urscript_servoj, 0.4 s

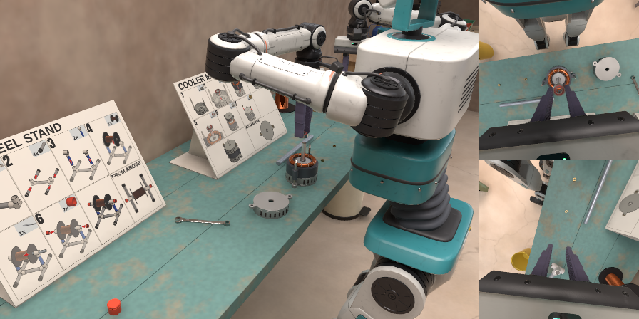R joints 122 85 -106 123 -78 102 -63, 330 -379 178, -1 0 -100, 98 21 -1, 34. L joints 101 13 -88 114 101 -90 103, 315 -5 152, 1 0 -100, -4 100 0, 31. Torso joints 376. Base. Camera -172 991 618, 51 -73 -45, -82 -58 0
servoj([2.1378, 1.4841, -1.8521, 2.1513, -1.3693, 1.7852, -1.0981]) # right
rq_move(186) # right
servoj([1.7598, 0.2318, -1.5402, 1.9920, 1.7598, -1.5641, 1.8022]) # left
rq_move(194) # left
set_torso([0.376])
set_base([0.000, 0.000, 0.0000])

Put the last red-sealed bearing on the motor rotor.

servoj([1.7383, 0.2265, -1.5612, 2.0105, 1.7346, -1.5442, 1.8225]) # left
rq_move(201) # left
set_base([0.000, 0.000, 0.0001])
